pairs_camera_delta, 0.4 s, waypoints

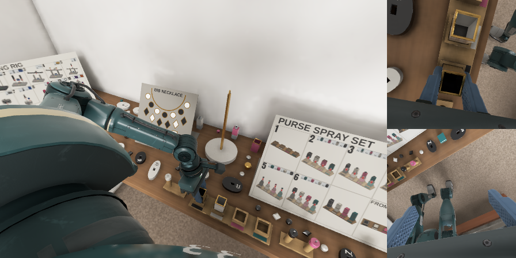R 410 151 149, 0 74 67, 74 45 -50, 110. L 25 219 622, 22 80 56, -45 60 -67, 30. Base. Head 42 42. Camera 625, 0 -74 -67

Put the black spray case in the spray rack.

R: position x=+0 y=+0 z=+0 | L: position x=-1 y=+2 z=+1 rotation rx=+0.0 ry=-0.1 rz=+0.1 grip=+16 | base forward=+0 left=+0 turn_left=+0.0 | head pan=-0.1 tilt=+0.0
